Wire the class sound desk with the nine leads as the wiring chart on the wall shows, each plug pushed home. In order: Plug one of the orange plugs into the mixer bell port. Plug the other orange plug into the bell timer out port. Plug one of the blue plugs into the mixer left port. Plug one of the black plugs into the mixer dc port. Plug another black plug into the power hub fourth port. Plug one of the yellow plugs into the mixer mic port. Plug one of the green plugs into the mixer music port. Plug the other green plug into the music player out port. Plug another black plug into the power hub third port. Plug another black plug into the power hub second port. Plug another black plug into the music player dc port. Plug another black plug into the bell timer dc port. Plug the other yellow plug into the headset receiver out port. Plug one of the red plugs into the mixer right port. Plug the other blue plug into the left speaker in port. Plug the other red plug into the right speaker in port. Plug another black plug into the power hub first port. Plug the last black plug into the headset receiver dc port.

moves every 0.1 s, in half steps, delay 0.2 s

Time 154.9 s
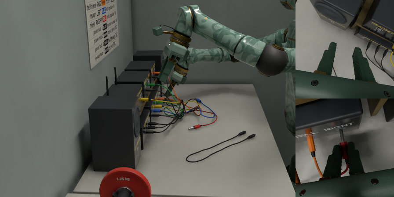C517 R519642726452588507514500599013e607599759 L509583578456590495490500599030e590562546

R488500501
R487500503
R488500501
R488500501
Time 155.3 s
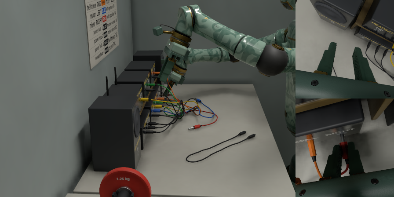C517 R517642727452588507514499599013e606599758 L510583578456590495490500599030e590562546

R486500502
R483500503
R480500504
R480500504
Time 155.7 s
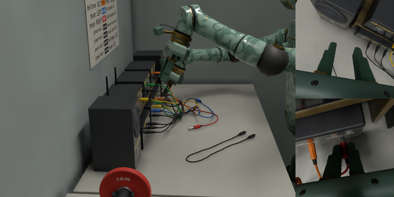C517 R515642727453588507514499599013e605599756 L510583578456590495490500599030e590562546

R481500502
R486498502
hold
hold
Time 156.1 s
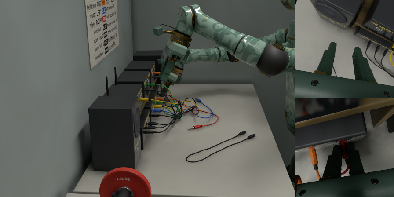C517 R513642727453588507514500599013e604598754 L510583578456590495490500599030e590562546

R496498500
R502498501499500502515
R503498499499500502511
hold
hold
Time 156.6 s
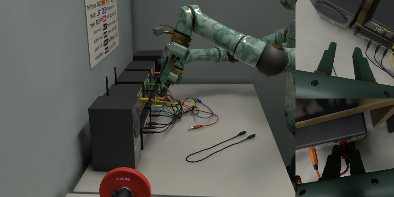C517 R513642727452588506514500599028e605598755 L509583578456590495490500599030e590562546

hold
R505500498
R510498498
R509498500
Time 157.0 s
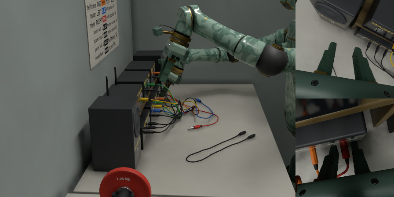C517 R513642727452588506514501599024e605598755 L509583578456590495490500599030e590562546

hold
hold
R500500500501500498476
hold
hold
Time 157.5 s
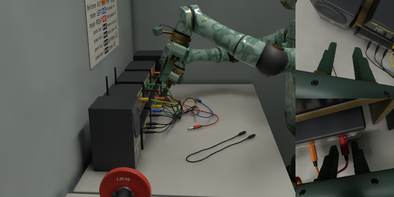C517 R515642727452587506514500599024e605599756 L509583578456590495490500599030e590562546

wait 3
R500498500
R496498500
R493498501
R490498502
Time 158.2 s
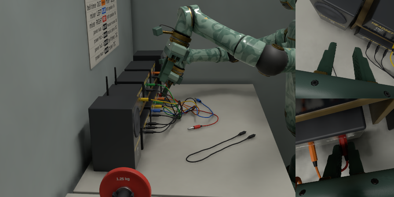C517 R515642727453588507514500599013e605599756 L509583578456590495490500599030e590562546

R486498502501500503500
R482498505
R497502501500500500500
R498500499
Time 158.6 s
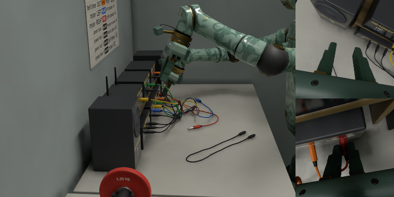C517 R515642727453588507514500599013e605598755 L510583578456590495490500599030e590562546

R496500498501500503500
hold
hold
hold
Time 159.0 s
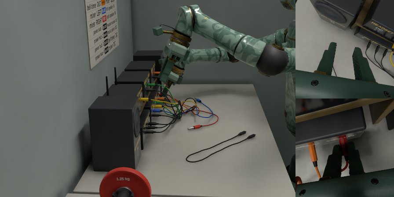C517 R515642727453588507514500599013e605599756 L510583578456590495490500599030e590562546

L501502503
R498498499 L507508521500506500500
R503498499501500503517 L514516543500512500500
L522524569499520502500
R505496498 L531530587501524503500
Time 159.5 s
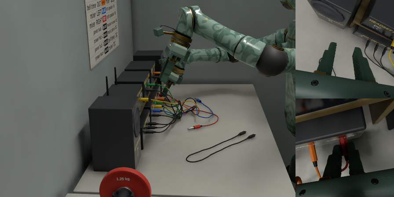C517 R515642727453588507514500599013e605599756 L511584581456590497493500600030e590563546

R515482496 L536534598502528501500
R527464495 L536536603500530500500
R543444495 L536536603500530500500
R557430493 L537536605502530501500
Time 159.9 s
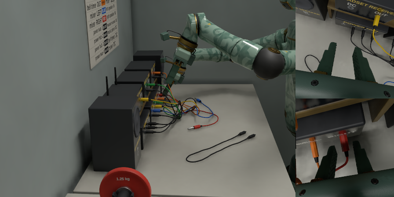C517 R517639726452587507514500599030e606599757 L517592601455589505512500599030e588565547

R564422492 L537536605502530501500
R567416495 L538536604502530501500
R558410504499500497500 L538536604502530501500
R547402514500500496500 L538538604502530501500
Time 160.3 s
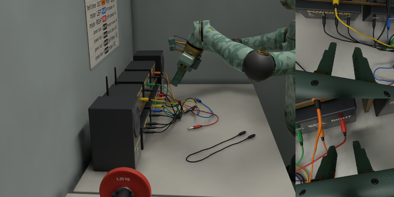C517 R529624725451587507514500599030e610594765 L525600624457589515534501594030e583568553

R534398521 L538538604502530501500
R524398528498500495500 L540538605502530501500
R518400531498500495500 L540538605501530503500
R514408531500500496500 L540536605501528503500
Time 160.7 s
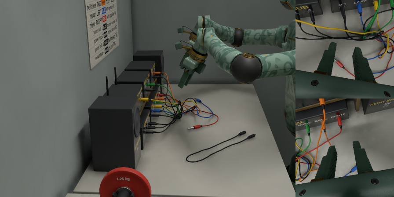C517 R538603728453588507514500599030e612582772 L533608647461588525554500584030e576572563

R511428523500500496500 L539536602504528502500
R506450514 L537536601504530502500
R503472508 L536536603502530501500
L536534603502528501500
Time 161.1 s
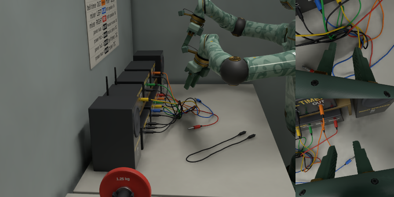C517 R541585734455589506514500599030e614569774 L542617670466588534571500570030e570578578

L538536604502530501500
L538536604504530502500
L536536603504528502500
L536536598502526501500
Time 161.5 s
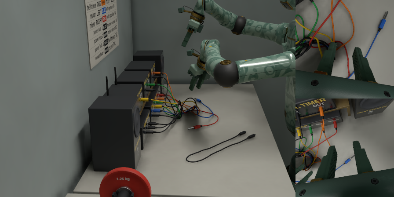C517 R541583735456589506514500599030e614567773 L550625693475587541585500552030e567584596

L533542590502524501500
L529546581504518502500
L522544560502510501500
L514536540
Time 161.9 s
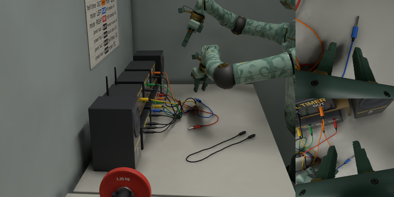C517 R541583735456589506514500599030e614567773 L557634714483587547594499535030e569591614

L505520518
hold
hold
L500498500
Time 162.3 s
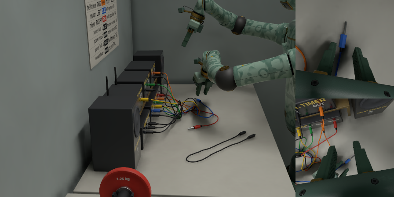C517 R541583735456589506514500599030e614567773 L560641722484587547595500532030e573596623

hold
hold
R503498499
hold
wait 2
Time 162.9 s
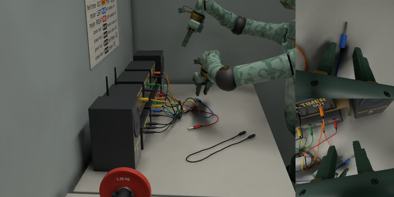C517 R541583735456589506514500599030e614567774 L560641722484587547595500532030e573596623

L498512504
L496524509
R502500501 L494532513500498500500
L493534514502496501500
L494530513
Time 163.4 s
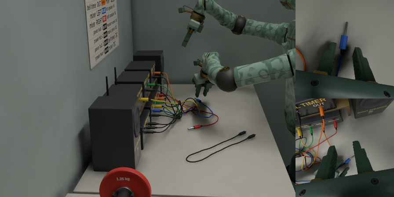C517 R541583735456589506514500599030e614567774 L559643723484587547595500532030e574597624

L496522507499498502500
L498512504
L501502503500498500470
hold
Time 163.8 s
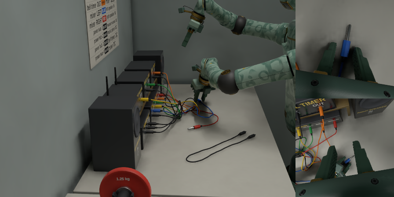C517 R541583735456589506514500599030e615567774 L558650725483587547594500534030e576601627

hold
hold
L499496497
L502478492
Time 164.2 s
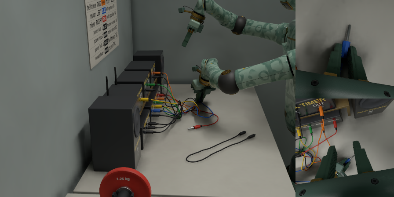C517 R541583735456589506514500599030e615567774 L558650726482587547594500535013e576601628

L507454481500498500500
L516436459500492500500e474464458
L525430436500488500500e469456440
L532432418500484500500
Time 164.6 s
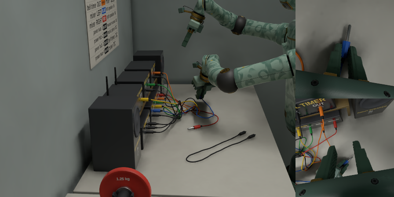C517 R541583735456589506514500599030e615567774 L559644722481586547593500536013e574599626

L534436410498480499500
L535438403499480497500
L531440402499480497500
L525448396498478499500
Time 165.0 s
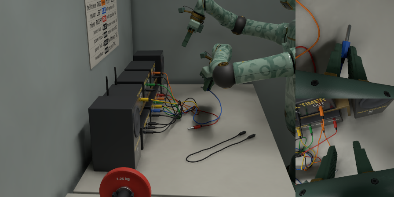C517 R541583735456589506514500599030e615567774 L565629704475586545588500548013e568589611

L515456389496478498500
L503470386496480498500
L492480382498480499500
L485486381498482499500
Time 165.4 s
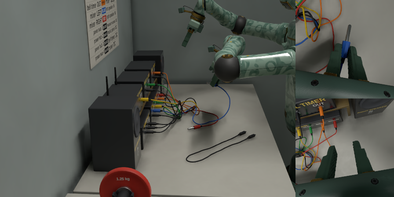C517 R541583735456589506514500599030e615567774 L569618681469586540579500561013e567579592

L482488379498482499500
L483488382498480499500
L481488381498480499500
L476492383498480499500
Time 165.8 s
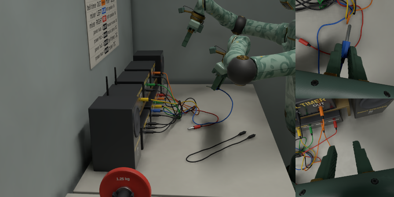C517 R541583735456589506514500599030e615567774 L566615655464586536570500572013e573575568

L468496384498480499500
L460502387498482499500
L453508387500480500500
L446516393499480502500
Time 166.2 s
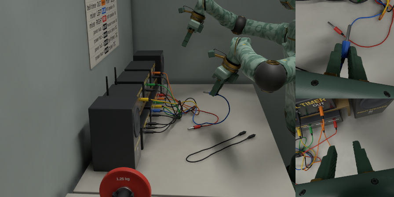C517 R541583735456589506514500599030e615567774 L560614630459586530558500581013e590574545

L442520402499482502500
L440522405500482500500
L443518413498482499500
L457514429497486501500
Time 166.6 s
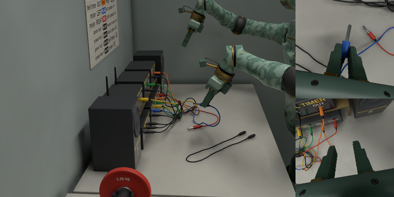C517 R541583735456589506514500599030e615567774 L547618607456586524547500588013e606576532

L471510450499490502500
L485504472
hold
hold
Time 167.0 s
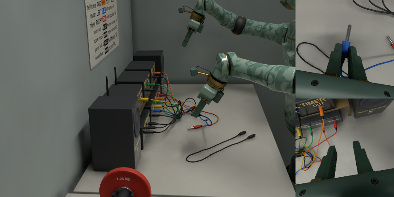C517 R541583735456589506514500599030e615567774 L539621593453586519538500592013e612576529

L502498501
hold
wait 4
L499500497
L489504481500496500500
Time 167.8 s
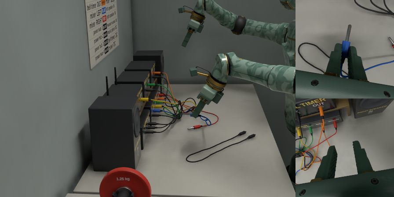C517 R541583735456589506514500599030e615567774 L538621593453586519538500592013e613576529

L478508464500492500500
L470514452500490500500
L466516447500490500500
L467516450500490500500
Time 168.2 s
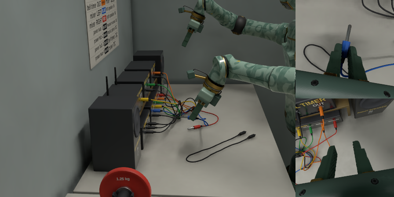C517 R541583735456589506514500599030e615567774 L535622588453586517535500594013e613576529

L473514460499492502500
L485508477
L495502493500498500500
L501498498
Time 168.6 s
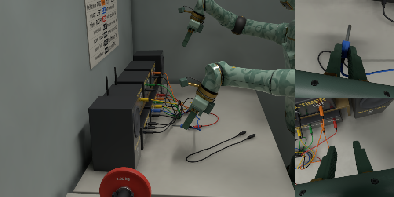C517 R541583735456589506514500599030e615567774 L528626578452586514529500596013e614577528

hold
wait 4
L498500499
L496502496
L495504493500498500500
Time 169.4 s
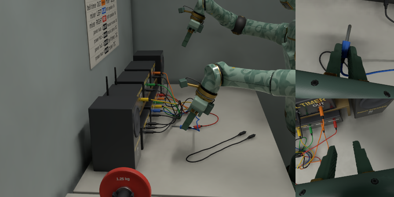C517 R541583735456589506514500599030e615567774 L528626578452586514528500596013e614577528

L496504491
L496502491499498502500
L496502491
L495502493500498500500
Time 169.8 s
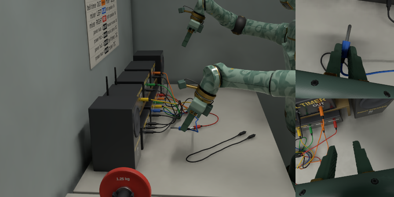C517 R541583735456589506514500599030e615567774 L527627576452586514527500596013e613577529

L495504493
L495504493500498500500
L496502491
L496502491500498500500
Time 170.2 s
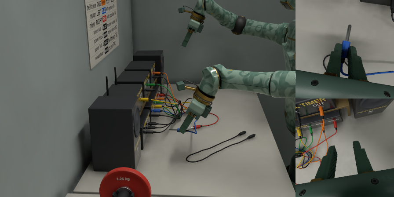C517 R541583735456589506514500599030e615567774 L525628575451586513526500597013e613577529

L495502493
L495504493500498500500
L493504492
L493504492500498500500
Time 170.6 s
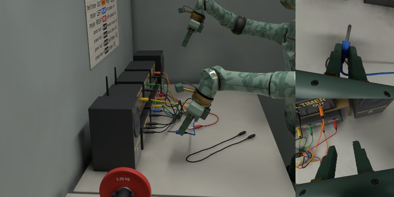C517 R541583735456589506514500599030e615567774 L524629573451586512524500597013e613577529

L495504493
L496502491497498501500
L496502491
L495504493500498500500
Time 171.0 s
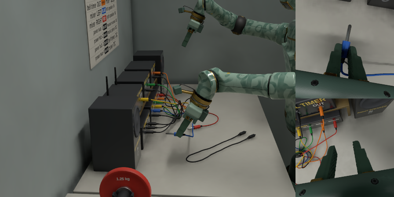C517 R541583735456589506514500599030e615567774 L522630571451586512523500597013e612578529

L495504493
L496504491500498500500
L496504491
L493504492500498500500
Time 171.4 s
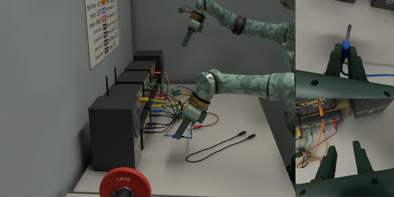C517 R541583735456589506514500599030e615567774 L521631569451586511522500598013e612578529

L493502492
L495502493500498500500
L495502493
L495504493500498500500
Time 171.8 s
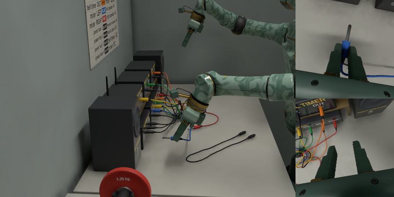C517 R541583735456589506514500599030e615567774 L519632568451587510521500598013e611579530

L492504494
L492504494499498502500
L495504493
L495504493500498500500
